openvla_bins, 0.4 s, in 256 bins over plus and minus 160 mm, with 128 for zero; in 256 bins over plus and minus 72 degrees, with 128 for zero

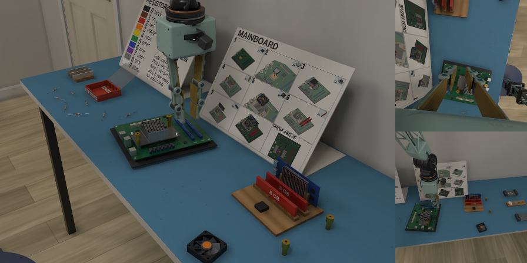R -26 -53 1058, 1 85 52, -86 27 -43, 30. Camera 632, 0 -86 -51

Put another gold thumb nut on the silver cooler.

149 146 95 128 107 115 43
